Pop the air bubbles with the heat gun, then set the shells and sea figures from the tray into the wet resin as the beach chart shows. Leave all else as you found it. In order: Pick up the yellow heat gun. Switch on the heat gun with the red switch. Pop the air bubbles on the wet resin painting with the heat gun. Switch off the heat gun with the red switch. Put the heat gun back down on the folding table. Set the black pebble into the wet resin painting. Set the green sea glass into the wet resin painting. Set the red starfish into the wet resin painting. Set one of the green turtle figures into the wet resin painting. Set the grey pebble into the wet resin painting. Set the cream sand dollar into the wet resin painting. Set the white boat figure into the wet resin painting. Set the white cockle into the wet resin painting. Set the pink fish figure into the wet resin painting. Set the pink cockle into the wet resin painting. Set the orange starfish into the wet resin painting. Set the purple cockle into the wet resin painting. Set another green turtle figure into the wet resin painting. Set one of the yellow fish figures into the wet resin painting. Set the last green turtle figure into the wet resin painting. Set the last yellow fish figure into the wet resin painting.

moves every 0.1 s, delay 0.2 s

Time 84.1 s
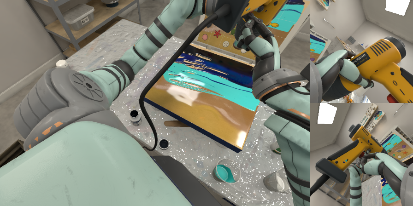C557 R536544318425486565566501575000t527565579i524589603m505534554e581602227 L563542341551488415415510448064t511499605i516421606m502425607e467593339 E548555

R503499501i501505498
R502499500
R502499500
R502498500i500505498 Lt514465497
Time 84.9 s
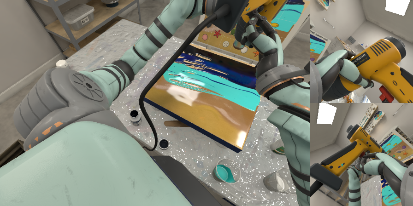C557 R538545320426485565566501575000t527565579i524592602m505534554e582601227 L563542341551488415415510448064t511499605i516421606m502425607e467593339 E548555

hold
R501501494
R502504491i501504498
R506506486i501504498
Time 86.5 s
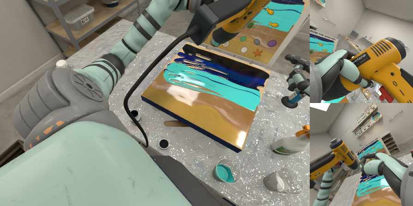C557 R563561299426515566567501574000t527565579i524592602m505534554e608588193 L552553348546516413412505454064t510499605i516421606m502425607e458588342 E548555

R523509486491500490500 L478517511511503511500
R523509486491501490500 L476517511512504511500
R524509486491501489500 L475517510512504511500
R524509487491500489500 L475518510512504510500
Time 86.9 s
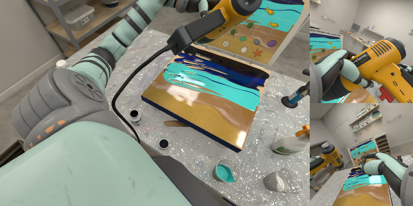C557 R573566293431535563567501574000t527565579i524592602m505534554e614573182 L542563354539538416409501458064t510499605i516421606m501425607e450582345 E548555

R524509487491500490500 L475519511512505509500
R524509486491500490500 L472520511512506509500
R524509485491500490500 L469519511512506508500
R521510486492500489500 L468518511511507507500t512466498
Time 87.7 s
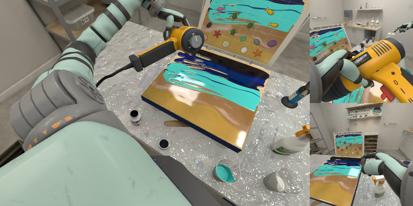C557 R593577282448570549568499574000t527565579i524592602m505534554e617554170 L515583366516573433404497474064t512499605i516421606m501425607e436577343 E548555

R507512487491499489500 L467521507510509505500
R507512487491499490500 L467522505509510505500e490507492
R508512487491499490500 L467522503508510504500
R509512486491499490500 L468523501506511503500t508466498m502519497
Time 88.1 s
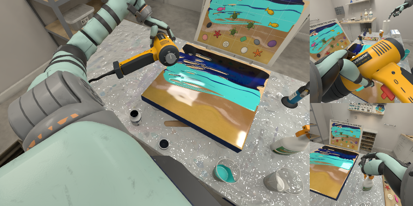C557 R597583277458582539566499575000t527565579i524592602m505534554e617552170 L502593369506582444401496483064t512499605i515421606m501425607e431577340 E548555

R508512486492498490500 L469523500506513503500
R508513487492498489500 L470524498505514502500
R508512488491499489500 L470525497504514502500t506466498i500517502
R508512488491499490500 L471527496504514502500
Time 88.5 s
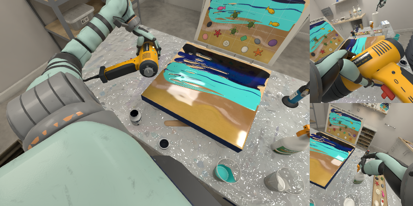C558 R601589271471592527564499576000t527565579i524592602m505534554e617549169 L488604371496588453400496501064t513499605i515420606m501424607e427581336 E548555

R508512487491499490500 L471527496504514502500
R509513486491499490500 L472526495504515502500
R509513486492499490500 L473525493504515502500
R507512488493499491500 L475526493503515502500t505466498
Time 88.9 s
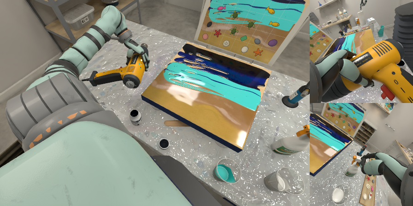C558 R605595266485598513563499578000t527565579i524592602m505534554e617549169 L474618370487591460402496521065t512499605i516418606m501424607e424585332 E548555

R506509490493499492500 L477528492502516501500e504513492
R505506492495499494500 L480528491502517501500e505513492
R503504495497499496500 L484528490502516502500e501506494
R502502496498500498500 L486525490501514502500
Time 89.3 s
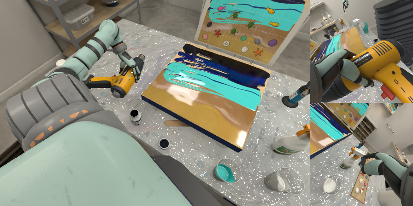C557 R609600262498600502562500579000t527565579i524592602m505534554e617550170 L463631368481593468410496543065t512499605i516418606m501424607e423589328 E548555

L487521492501512502500t503467497m503519496e501503497
L491514494501510502500e500501498
L494507496501507502500e500499499
L497501498t500467497i500519502
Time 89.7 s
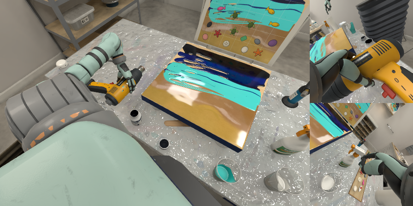C557 R609602261501600500561500579000t527565579i524592602m505534554e617550171 L457643365475593474420495560065t514498605i516418606m502424607e424593326 E548555

hold
L501496499501501501500
hold
L501496499501501501500t499467497i500519502
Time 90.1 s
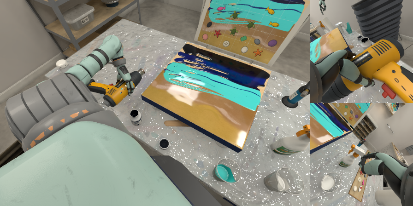C557 R609602261501600500561500579000t527565579i524592602m505534554e617550171 L456645364473593475422495563064t514498605i516418606m502424607e424593326 E548555

L500496499502502501500
hold
Lt498467497i501519502
hold
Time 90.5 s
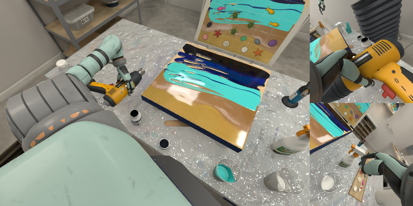C557 R609602261501600500561500579000t527565579i524592602m505534554e617550171 L456645364473594476423494563064t513498605i516419606m502424607e424593326 E548555

hold
L501496499
hold
Lt497467497
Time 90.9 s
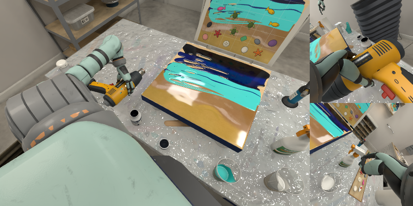C557 R609602261501600500561500579000t527565579i524592602m505534554e617550171 L456645365474594476423494563064t513498605i517419606m503424607e424593326 E548555

L500497499
L500499499
R500499499 L501502500502502501500
L501505500
L501507500503503502500
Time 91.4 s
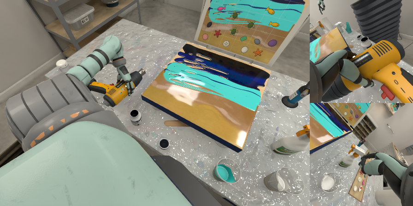C557 R609602261501600500561500579000t527565579i524592602m505534554e617550171 L456646365474593476423494563064t511498605i517419606m503424607e425594326 E548555

R500499498 L502509501503504502500
L502509501503503502500
L502508500503503502500
L501506500
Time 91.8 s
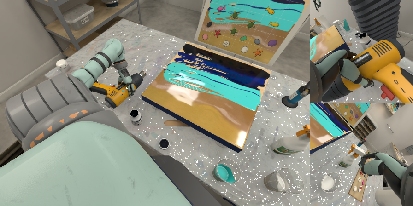C557 R609602261501600500561500579000t527565579i524592602m505534554e617550171 L456652366472594480424491565064t512498605i517419606m503424607e428597325 E548555

L501503500502503501500
L501500500
L500498499
hold
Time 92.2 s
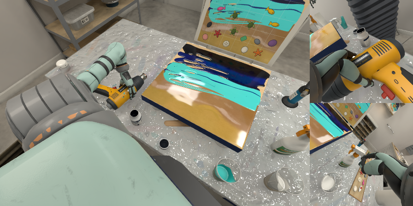C557 R609602261501600500561500579000t527565579i524592602m505534554e617550171 L456656366471594483426489566064t512498605i517419606m503424607e431599324 E548555

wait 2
Lt496468497
L501496499
L501496500
hold
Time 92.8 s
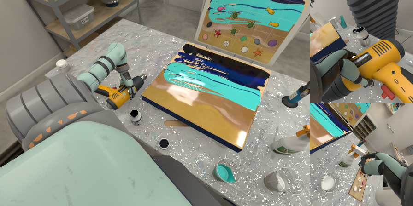C557 R609602261501600500561500579000t527565579i524592602m505534554e617550171 L456656366470594483426489566064t512498605i517419606m503424607e430599324 E548555

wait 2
L501497499
L501499499
L500501499
L500501499501502501500
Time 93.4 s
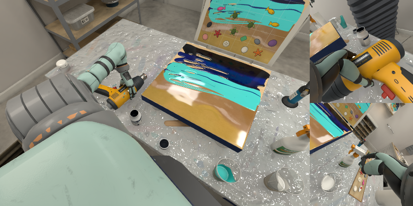C557 R609602261501600500561500579000t527565579i524592602m505534554e617550171 L456656366470594483426489566064t512498605i517419606m503424607e431600324 E548555

L501500499t495467497
L501500499
L500500499501502500500
L500500500
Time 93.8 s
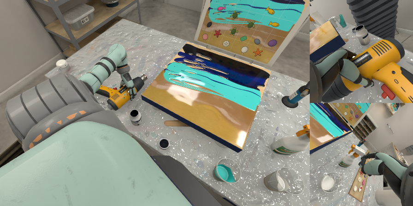C557 R609602261501600500561500579000t527565579i524592602m505534554e617550171 L456658366470594483426488566064t512498605i517419606m503424607e432600324 E548555

L500501499
L501501499
hold
L500496499500501501500
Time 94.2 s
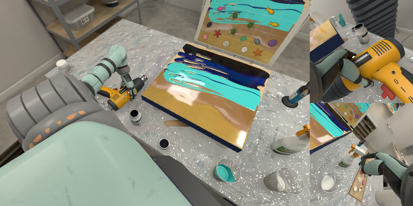C557 R609602261501600500561500579000t527565579i524592602m505534554e617550171 L456660367470594484426488566064t512498605i517419606m503424607e433601324 E548555

hold
hold
hold
hold
